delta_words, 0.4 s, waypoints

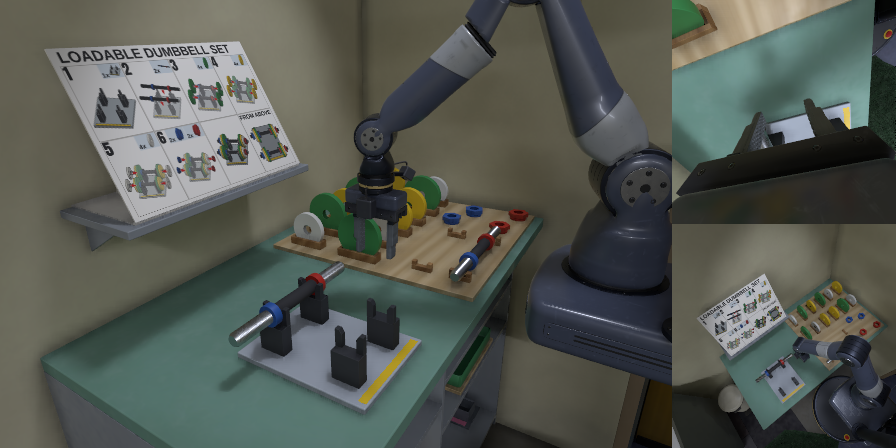R 65 389 844, -1 100 0, 82 1 -57, 58. Base. Camera 517, -1 37 93, 100 3 0

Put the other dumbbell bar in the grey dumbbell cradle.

R right 117 down 5 away 82 tipaway 0 close 3 B500500500
